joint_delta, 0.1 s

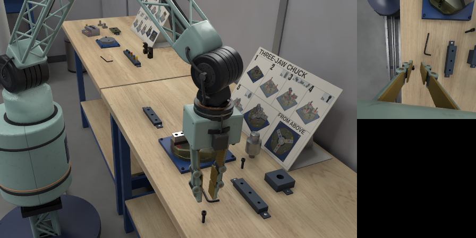R joints 62 37 92 1 52 33, 420 -716 88, 0 2 -100, 100 -9 0, 30. Torso joints 28. Base. Camera 53 -1352 717, 35 79 -50, 92 -39 3

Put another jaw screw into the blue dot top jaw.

R509513496489484523500 B500500500
